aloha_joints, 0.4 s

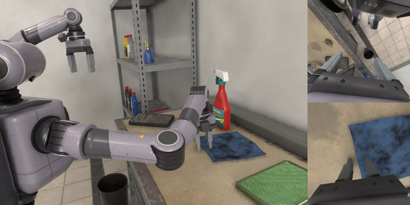R joints 61 79 -45 84 -101 104 -33, 406 -562 14, 4 -7 -100, 57 -82 8, 36. L joints 155 -17 -122 43 -14 110 -126, 335 -63 326, 0 0 -100, 0 100 0, 94. Torso joints 289. Camera -318 -740 421, 85 45 -29, 45 -89 -8
[2.708, -0.292, -2.123, 0.748, -0.237, 1.912, -2.193, 1.00, 1.065, 1.371, -0.788, 1.470, -1.770, 1.811, -0.580, 0.38, 0.289]

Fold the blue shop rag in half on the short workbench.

[2.707, -0.293, -2.123, 0.746, -0.237, 1.914, -2.193, 1.00, 1.069, 1.367, -0.787, 1.467, -1.772, 1.819, -0.581, 0.38, 0.289]
